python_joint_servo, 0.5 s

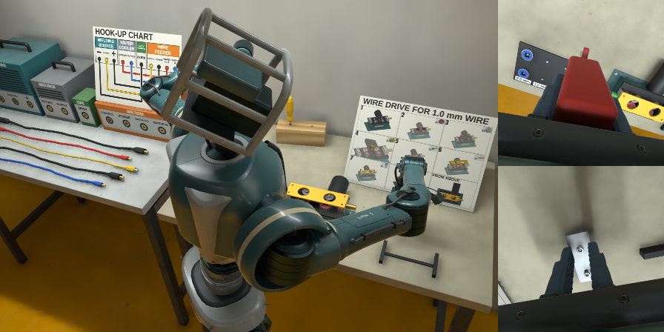R joints 78 -2 -106 45 -88 71 -84, 554 -4 35, 0 0 -100, -75 -67 0, 19. L joints 118 105 -94 131 -80 112 -101, 251 419 291, 0 0 -100, 78 -63 0, 42. Torso joints 489. Base. Camera -175 -689 1045, 27 73 -63, 91 -41 -8
right.servo_j([1.358, -0.029, -1.847, 0.786, -1.532, 1.234, -1.462])
right.gripper.move(0.019)
left.servo_j([2.054, 1.828, -1.638, 2.284, -1.388, 1.954, -1.755])
left.gripper.move(0.042)
torso.move(0.489)
base.move(0.000, 0.000, 0.000)

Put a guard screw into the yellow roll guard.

right.servo_j([1.338, -0.048, -1.849, 0.747, -1.535, 1.223, -1.479])
left.servo_j([2.055, 1.827, -1.636, 2.284, -1.386, 1.956, -1.753])
left.gripper.move(0.025)
